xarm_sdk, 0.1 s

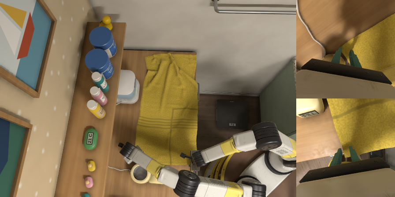R 407 264 916, 7 8 -99, 72 -70 0, 29. L 644 499 917, -7 -1 -100, 1 -100 1, 29. Camera 387 450 2526, 30 -15 -94, -64 -76 -8
right.set_servo_cartesian([406.8, 264.3, 915.8, -180.0, -6.2, 45.7])
right.set_gripper_position(221)
left.set_servo_cartesian([643.9, 499.3, 916.9, 179.6, 3.7, 0.6])
left.set_gripper_position(227)

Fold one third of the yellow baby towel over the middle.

right.set_servo_cartesian([407.4, 263.7, 913.6, -180.0, -5.8, 45.7])
left.set_servo_cartesian([644.0, 499.7, 914.7, 179.6, 3.7, 0.6])
